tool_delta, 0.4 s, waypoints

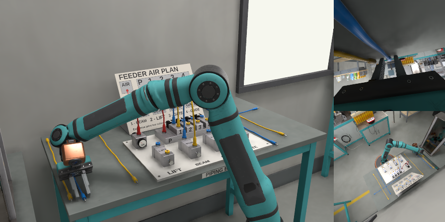R -293 607 884, 39 57 -73, 88 0 47, 26. Camera 623, -1 35 94, 100 3 0

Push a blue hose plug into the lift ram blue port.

R498500499500501500474
